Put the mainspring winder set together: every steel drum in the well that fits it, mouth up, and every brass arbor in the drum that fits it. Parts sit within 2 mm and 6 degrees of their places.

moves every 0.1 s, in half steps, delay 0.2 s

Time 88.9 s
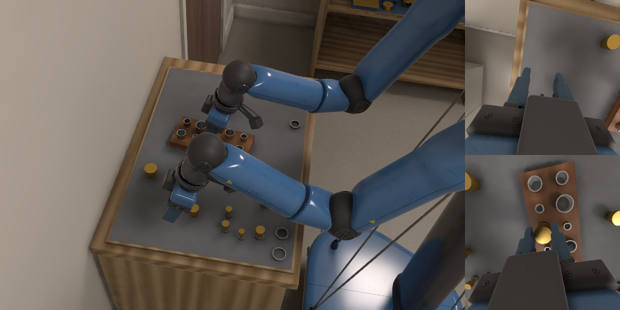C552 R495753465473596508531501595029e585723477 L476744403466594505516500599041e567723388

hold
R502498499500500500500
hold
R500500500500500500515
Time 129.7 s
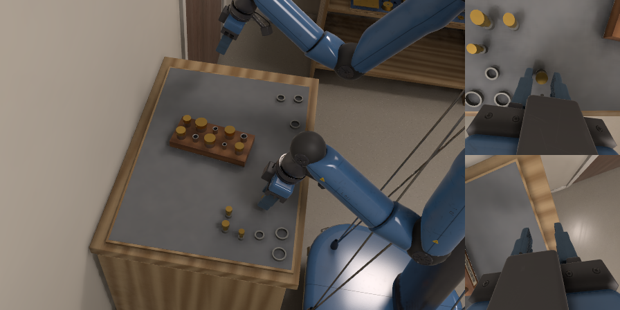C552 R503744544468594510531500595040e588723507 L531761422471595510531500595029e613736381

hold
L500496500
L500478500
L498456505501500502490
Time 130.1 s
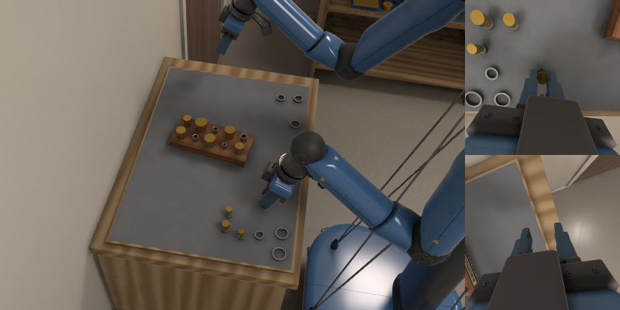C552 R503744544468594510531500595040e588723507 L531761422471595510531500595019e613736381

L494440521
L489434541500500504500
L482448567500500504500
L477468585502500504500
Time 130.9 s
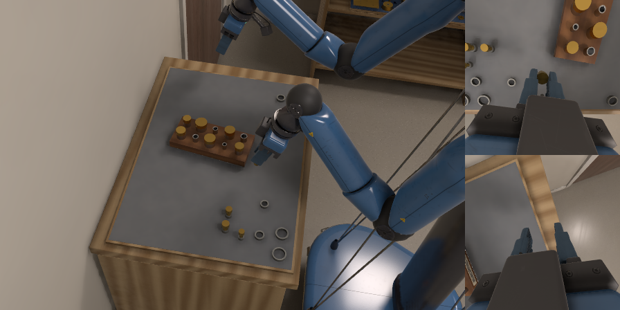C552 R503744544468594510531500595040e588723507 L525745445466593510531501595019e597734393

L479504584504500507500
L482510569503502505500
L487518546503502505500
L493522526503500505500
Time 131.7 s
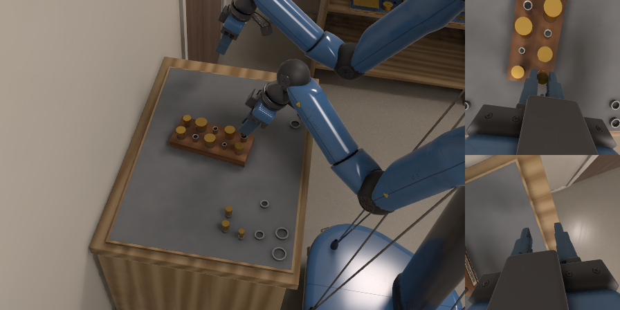C552 R503744544468594510531500595040e588723507 L518749469459590513531500595019e590729407

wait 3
L502504499502500499500
L504510498504500498500
L505508497504502498500
L504504500
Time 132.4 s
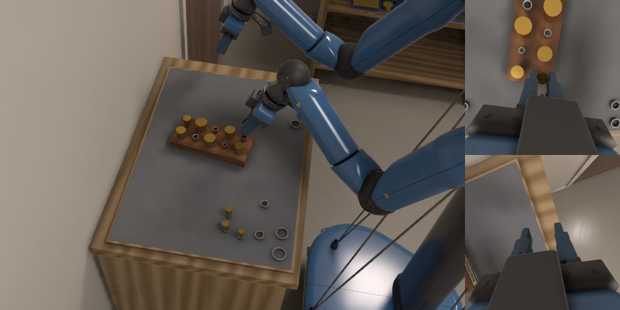C552 R503744544468594510531500595040e588723507 L519750469459590514531500595019e590729406

L500504500499500494500
L498504501497500490500
L496506502497500488500
L498512501497500488500
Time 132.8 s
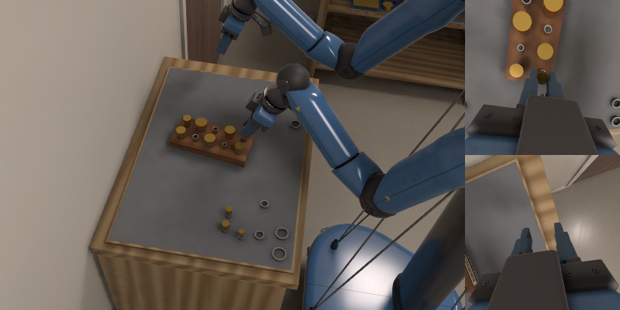C552 R503744544468594510531500595040e588723507 L519752469463592515531498595019e590729406

L499518498497500490500
L500520500497500490500
L500512500
hold
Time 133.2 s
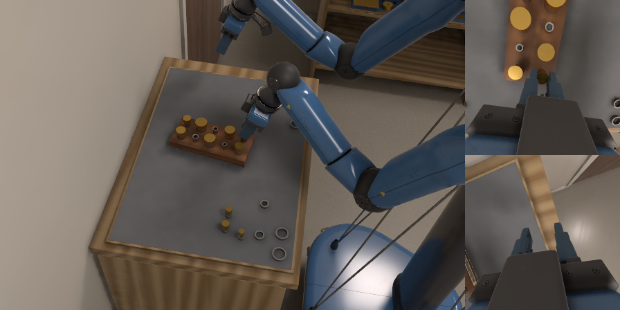C552 R503744544468594510531500595040e588723507 L518755469470595512531497595019e587728408

hold
L502500499500500500514
L502500499500500500506
hold
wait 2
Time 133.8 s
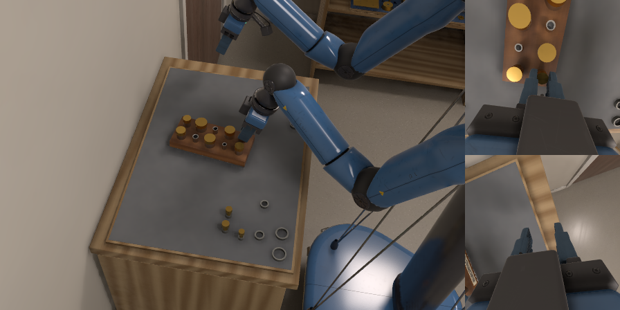C552 R503744544468594510531500595040e588723507 L518756469472595512531497595019e587728408

hold
L500496500
L498476496
L497456488
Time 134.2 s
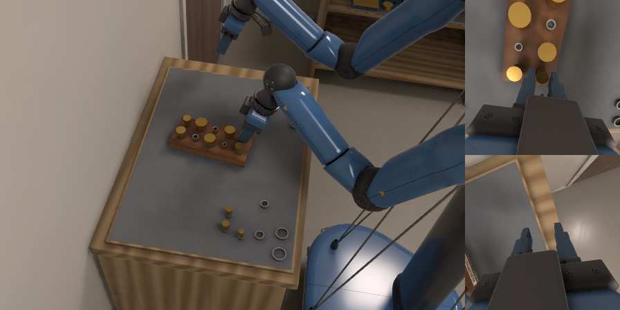C552 R503744544468594510531500595040e588723507 L519756469472595512531497595025e587728408

L492460457
L486478422497500499506
L485492405
L484498403
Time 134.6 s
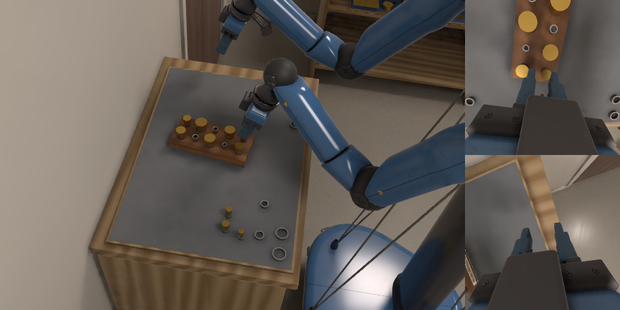C552 R503744544468594510531500595040e588723507 L518749465472595512531497595025e586728407

L483500401
L482500404497500499500
L482500404
L484500403497498499500
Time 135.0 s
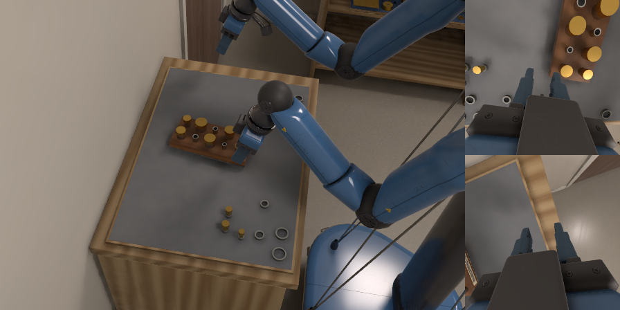C552 R503744544468594510531500595040e588723507 L513748441472595511531498595031e588731396

L484500403497498499500
L483502406
L483508410497500499500
L486518422
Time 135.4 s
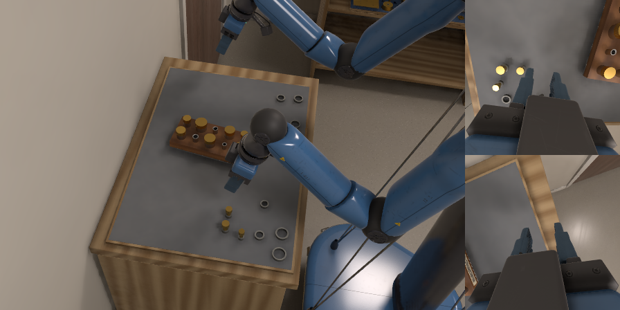C552 R503744544468594510531500595040e588723507 L509748420473596510531499595031e590733389

L491530446
L497534470
L498522487
hold
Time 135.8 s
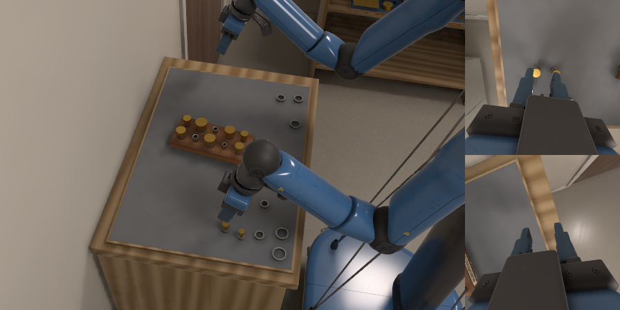C552 R503744544468594510531500595040e588723507 L506753405474596509531499595031e592733385

L500500500
hold
L500502500
L500512500
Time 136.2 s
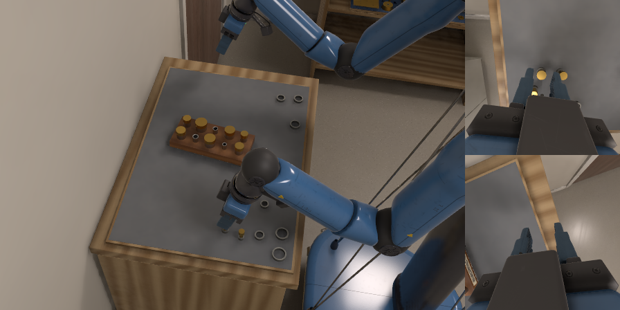C552 R503744544468594510531500595040e588723507 L506755404473596509531500595031e593733385

L500524500499500498500
L500528500
L500524500
L502514499
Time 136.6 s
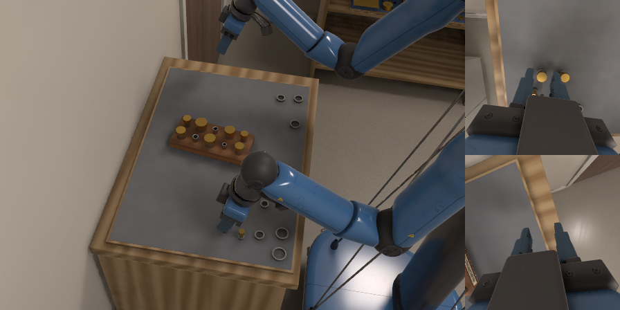C552 R503744544468594510531500595040e588723507 L506760404474596508531500595031e594734385

hold
hold
L500500500500500500479
hold
hold
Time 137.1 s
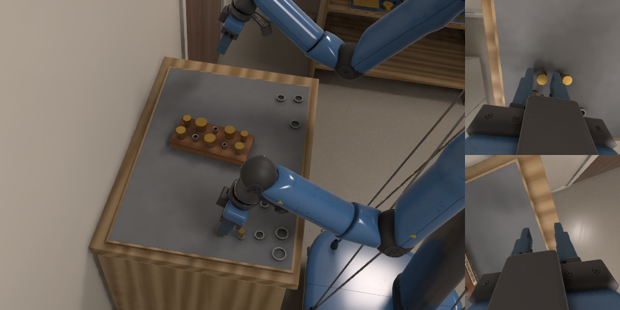C552 R503744544468594510531500595040e588723507 L506761404474596508531500595031e595734385

hold
hold
hold
L500494500
L501474502
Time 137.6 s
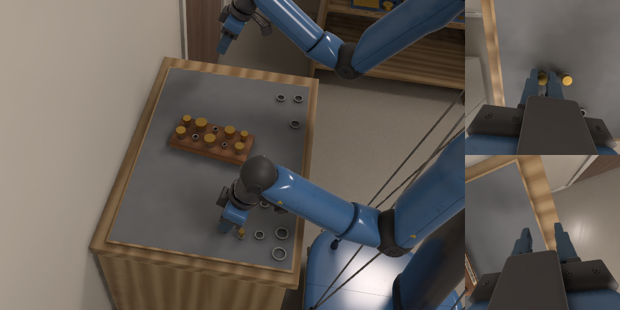C552 R503744544468594510531500595040e588723507 L506762404474596508531500595017e595734385

L499452507
L491436527501500502500
L484430550502500504500
L477448576500500504500
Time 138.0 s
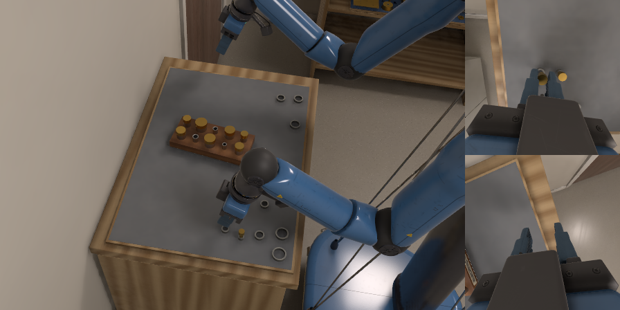C552 R503744544468594510531500595040e588723507 L506754406474596509531500595017e593733385

L471472595500500504500
L468488603503500505500
L467496605503500505500
L467500605503500505500
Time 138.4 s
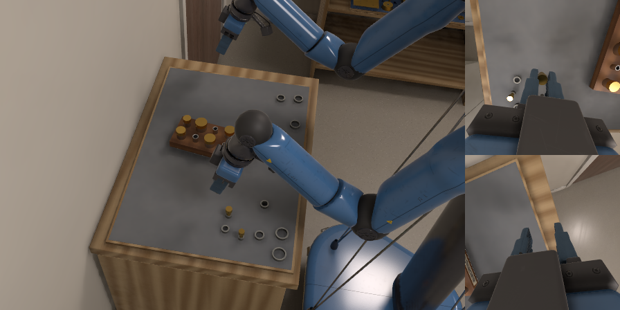C552 R503744544468594510531500595040e588723507 L500745426470595509531501595017e581729394

L468500603503502505500
L468498603504502507500
L468500603504500507500
L472504592503500505500
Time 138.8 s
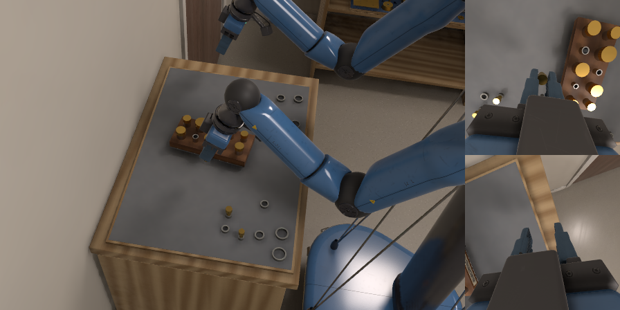C552 R503744544468594510531500595040e588723507 L493745446467594510531501595017e575725402

L475510577503500505500
L483518553503500505500
L491524531
L497516513502500504500
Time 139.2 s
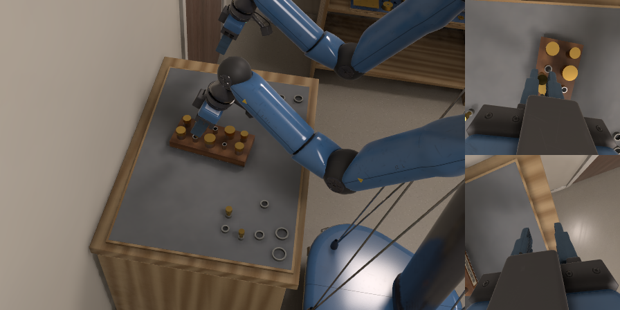C552 R503744544468594510531500595040e588723507 L487747467463592511531501595017e570718414

hold
L501502497
L499500498
hold
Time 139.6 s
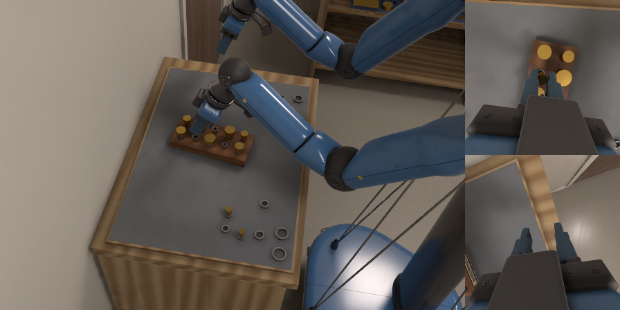C552 R503744544468594510531500595040e588723507 L487749468462592512530500595017e570718414

hold
hold
L499504498
L499510498502502499500
L500508500
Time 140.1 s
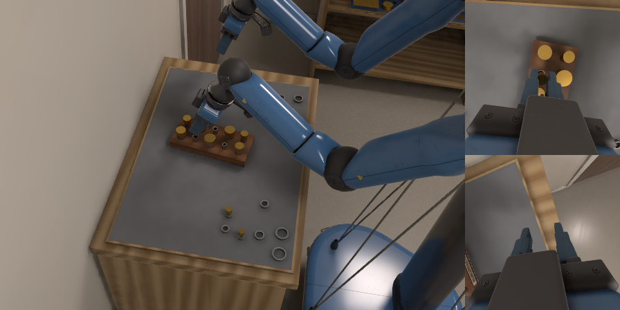C552 R503744544468594510531500595040e588723507 L487750468462592512530500595017e570718414

L502504499500500500500
L500502500498500496500
L498504501498500492500
L496506502497500488500
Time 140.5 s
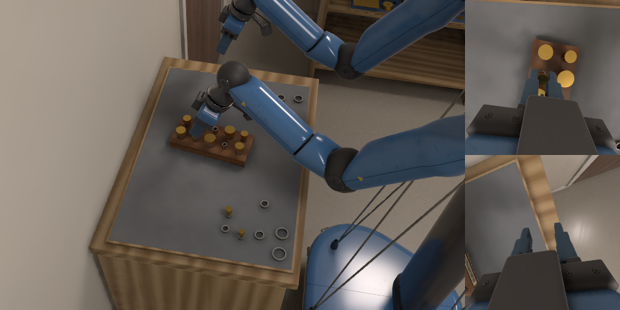C552 R503744544468594510531500595040e588723507 L487751468463592512531500595017e570718413

L498512501497500488500
L498518501497500490500
L500522500497500490500
L500512500
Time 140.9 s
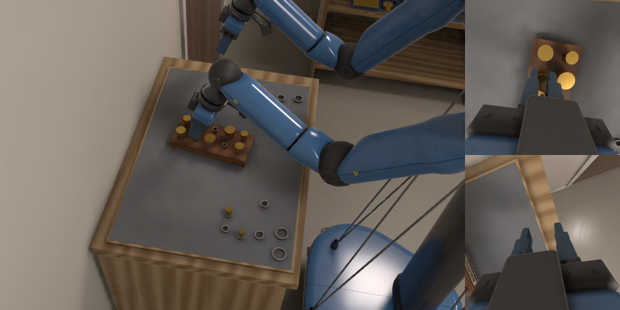C552 R503744544468594510531500595040e588723507 L486754468470595510531500595017e567715415

L502502499499500498500
hold
hold
L500500500500500500515
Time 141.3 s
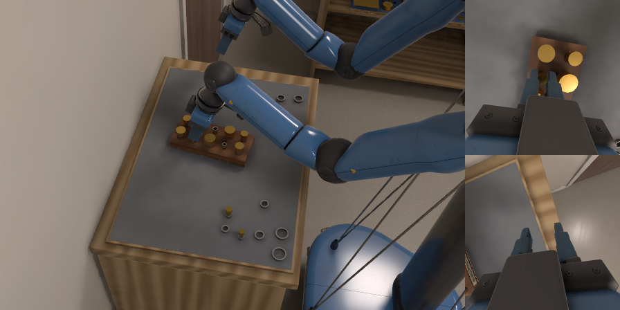C552 R503744544468594510531500595040e588723507 L486756468474596509531500595017e565714416

L500500500500500500506
hold
hold
hold
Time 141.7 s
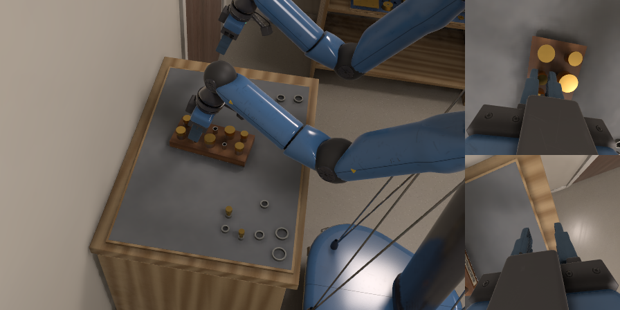C552 R503744544468594510531500595040e588723507 L486756468474596509531500595024e565714416

hold
L501494497
L502474495
L506456486
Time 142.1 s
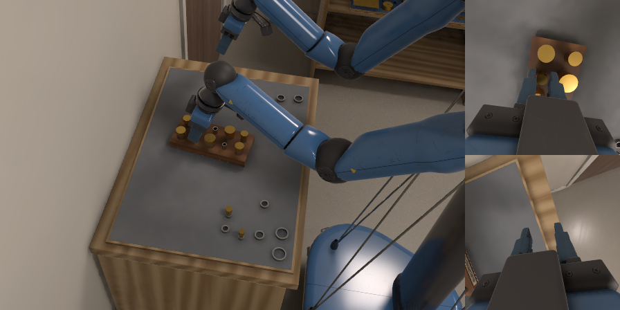C552 R503744544468594510531500595040e588723507 L486756468474596509531500595023e565714416

L520462455
L534480423499500498506
L540492409
L540498405499500498500
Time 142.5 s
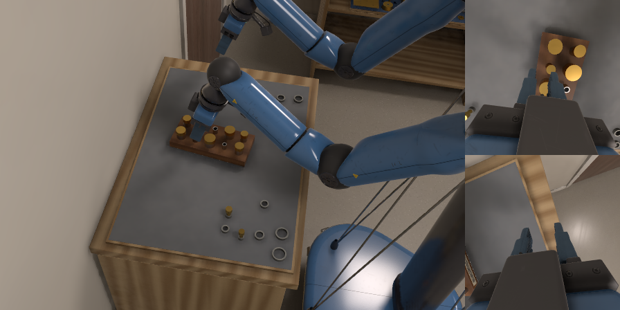C552 R503744544468594510531501595040e588723507 L489749461474596509531500595023e566716414

L539502403498500496500
L540502405
L541502406
L541502406496500497500
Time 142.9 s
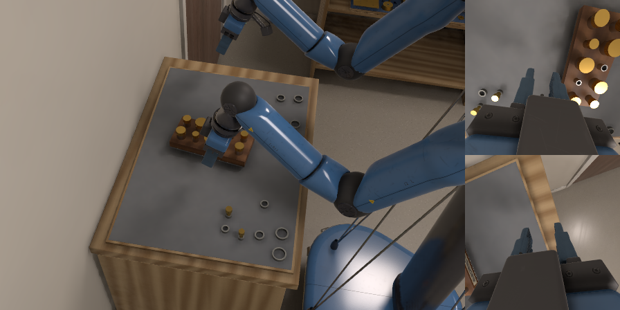C552 R503744544468594510531500595040e588723507 L497748440475596509531499595029e575725402

L538508410
L533518422
L524532444498498496500
L513538467
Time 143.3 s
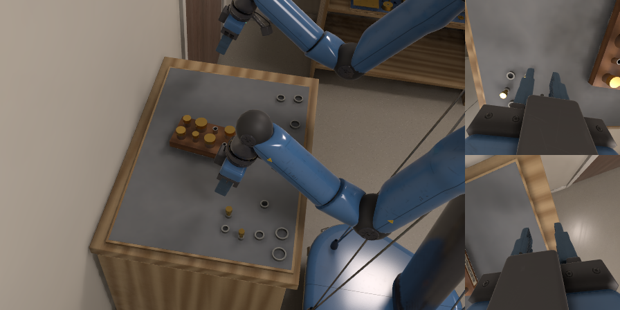C552 R503744544468594510531500595040e588723507 L506750419476597508532500595029e587732390

L505524487
L501508497
hold
hold
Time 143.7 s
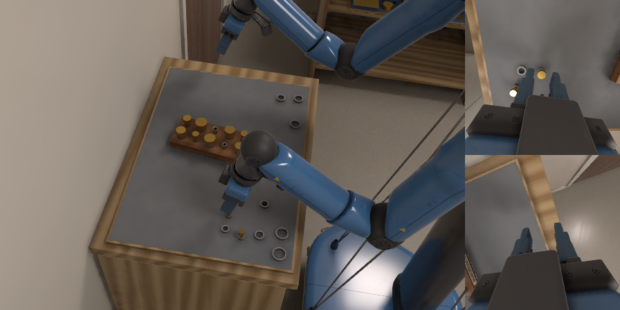C552 R503744544468594510531500595040e588723507 L508755414477597507531500595029e590733388

L502512499
L502526499
L502528499
L502522499
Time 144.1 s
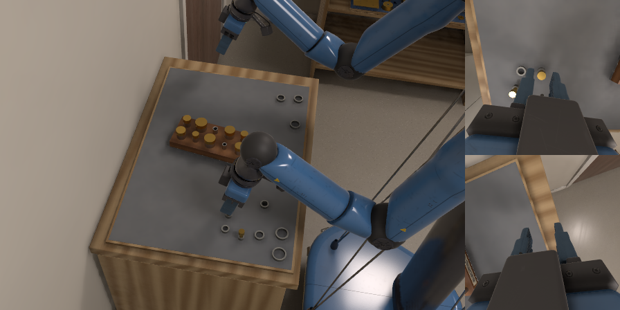C552 R503744544468594510531500595040e588723507 L508757414477597507531500595029e591733388

L503514501
hold
hold
L500498500500500500480
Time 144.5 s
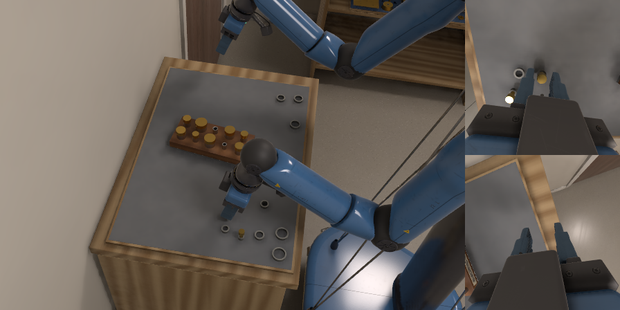C552 R503744544468594510531500595040e588723507 L509762414477597507531500595029e593733387

hold
hold
hold
hold
hold
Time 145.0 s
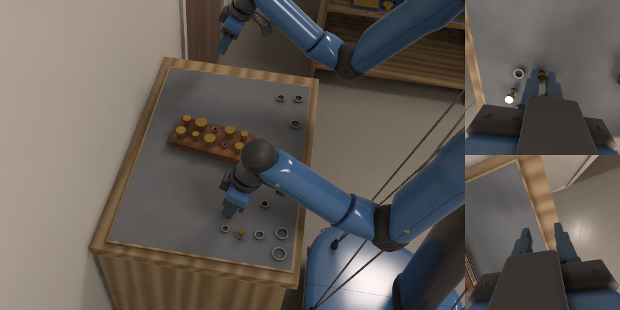C552 R503744544468594510531500595040e588723507 L508761414477597507531500595015e593733387

L500496500
L500478500
L498454505
L496438524501500502500
L493432546502500504500
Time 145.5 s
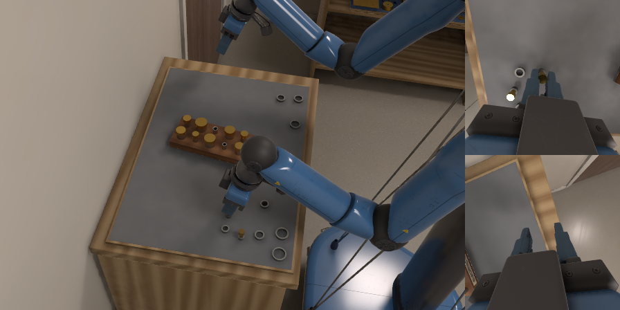C552 R503744544468594510531500595040e588723507 L508757415477597507531500595015e591733388

L490448570502500504500
L486470589502500504500
L484486599502502504500
L483494602503502505500
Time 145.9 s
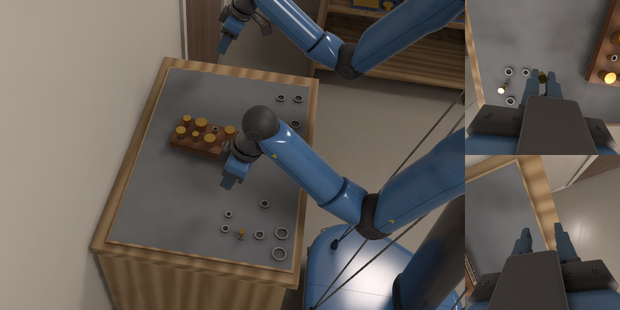C552 R503744544468594510531500595040e588723507 L506746429474596508531500595015e583730395

L485498601503500505500
L485500601503500505500
L486500603504500507500
L484500599504500507500
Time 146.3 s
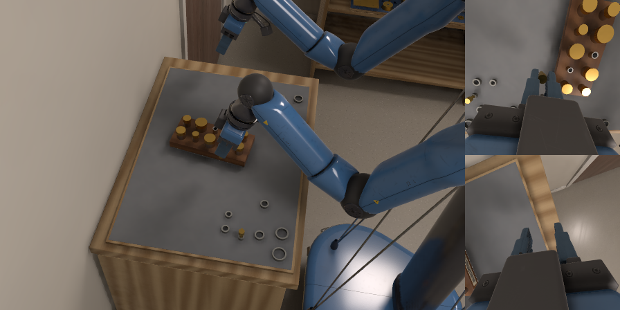C552 R503744544468594510531500595040e588723507 L503745452471595509531500595015e578725405

L486504589503500505500
L490508574503500505500
L492518548503500505500
L495522527
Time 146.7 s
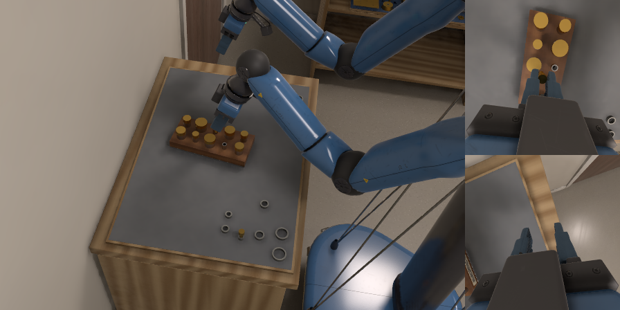C552 R503744544468594510531500595040e588723507 L500746470468594510531500595015e575721414

L499516512501502502500
hold
L499502498501500502500
L499500498
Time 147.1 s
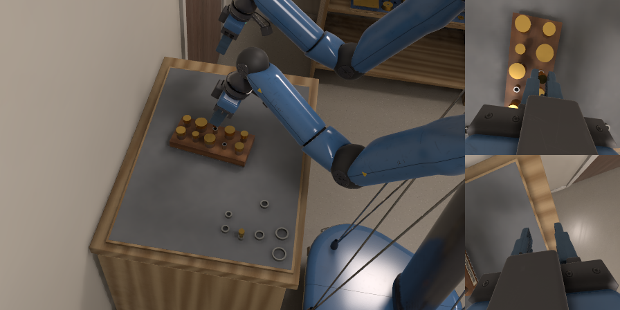C552 R503744544468594510531500595040e588723507 L499749476466593511531500595015e575719417

hold
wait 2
L502504499501500497500
L504510498505500496500
L504508498
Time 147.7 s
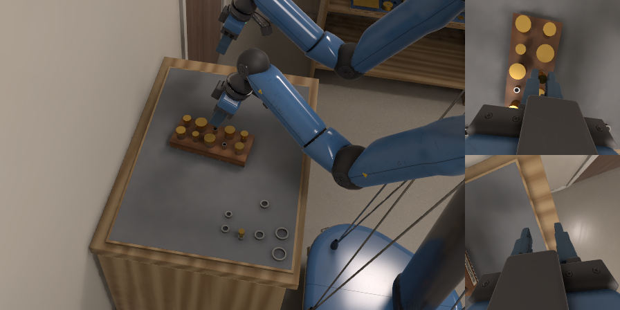C552 R503744544468594510531500595040e588723507 L499750475465593512531500595015e575720416

L504504498
L500502500498500496500
L498504501497500490500
L496506502497500488500
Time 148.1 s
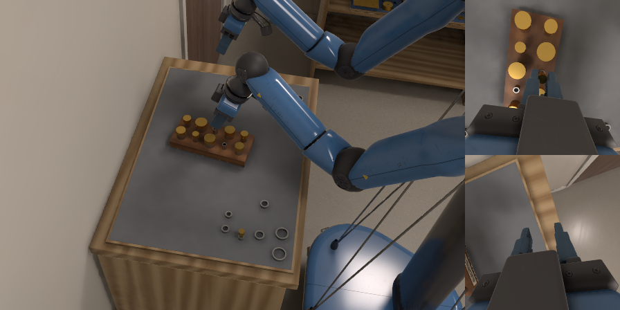C552 R503744544468594510531500595040e588723507 L500751475467593513531497595015e575720415

L498512501497500490500
L498518501497500490500
L500520500497500490500
L500512500
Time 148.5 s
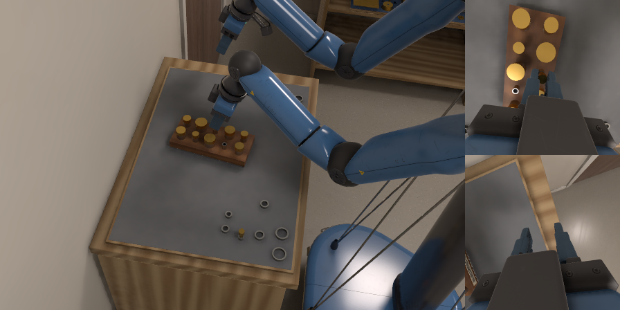C552 R503744544468594510531500595040e588723507 L499754476475596511531497595015e571717418

L500502500499500498500
L502500499
hold
L500500500500500500514
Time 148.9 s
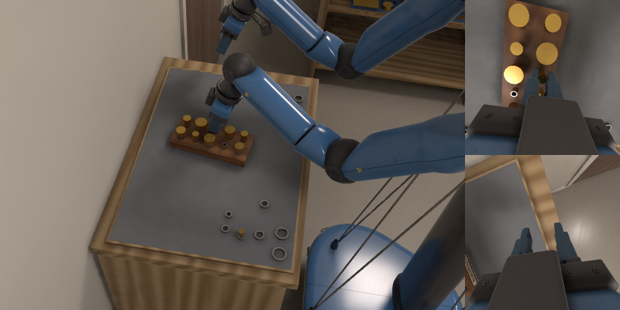C552 R503744544468594510531500595040e588723507 L499756476478597510531497595015e570716418

L499500498500500500506
hold
L502500499
hold
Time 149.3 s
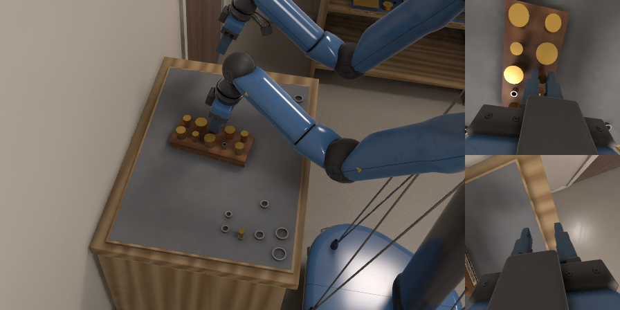C552 R503744544468594510531500595040e588723507 L499756476478597510531497595015e570716418

hold
L500494500
L500474496
L502456486
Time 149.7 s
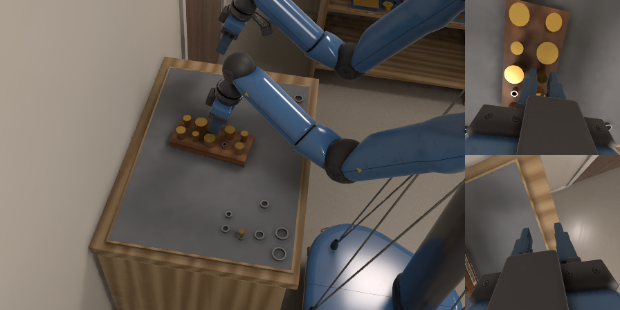C552 R503744544468594510531500595040e588723507 L499756475478597510531497595021e571717418

L509462455
L518480424500500500506
L523492406
L523498402498500501500
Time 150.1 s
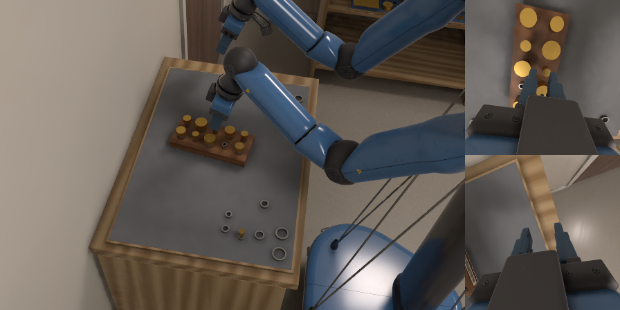C552 R503744544468594510531501595040e588723507 L500749471478597510531497595021e571718416

L522500400
L523500402498500501500
L521502403499500503500
L521502403
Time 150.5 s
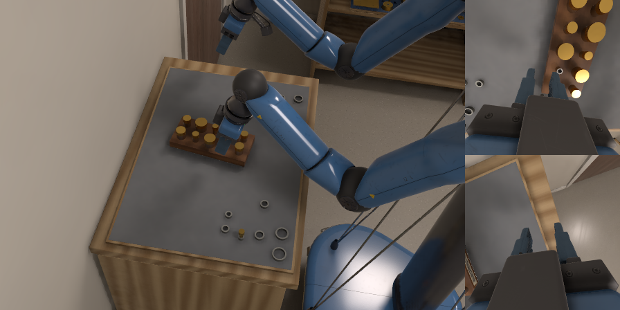C552 R503744544468594510531500595040e588723507 L505748447477597510531498595027e580727401

L523500402498500501500
L523500402498500501500
L523502402
L521502403498500501500
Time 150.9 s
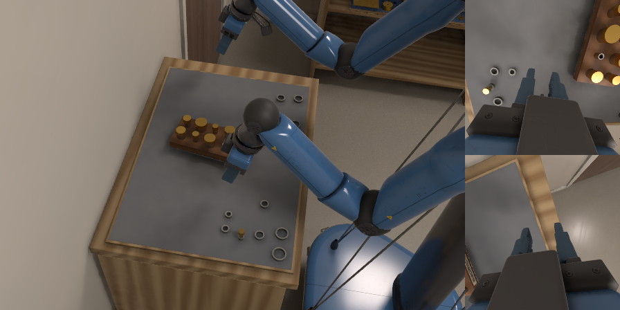C552 R503744544468594510531500595040e588723507 L510748426476597509531499595027e588732391

L520510410
L519520421498500501500
L514530446
L506534471499498503500
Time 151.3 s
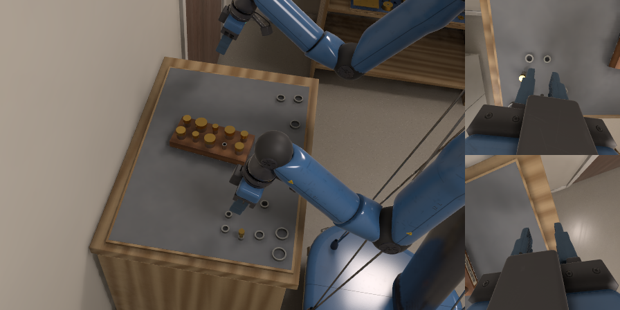C552 R503744544468594510531500595040e588723507 L514750405475596509531499595027e597734384

L503524487
L503508496498500501500
L500500500
hold
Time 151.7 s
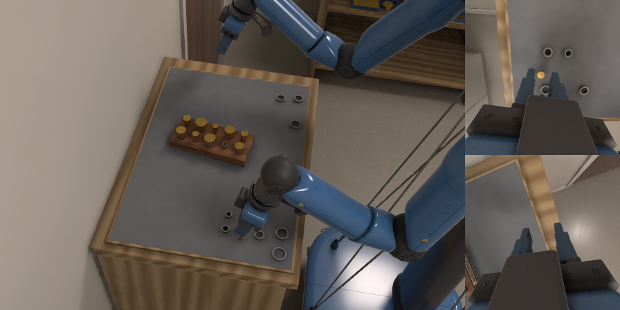C552 R503744544468594510531500595040e588723507 L516755399474596509531500595027e601735383

L500500500
L499512498
L499524498
L500528500
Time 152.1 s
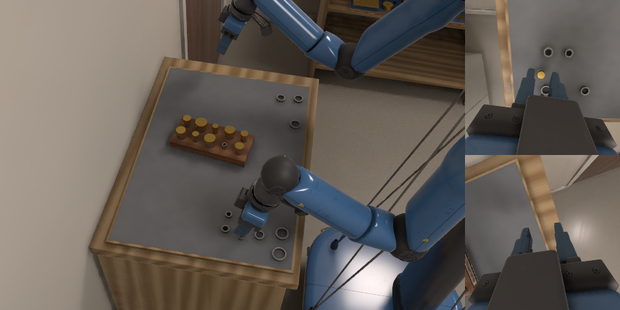C552 R503744544468594510531500595040e588723507 L516756399474596508531500595027e602735383

L500524500
L500514500
hold
hold
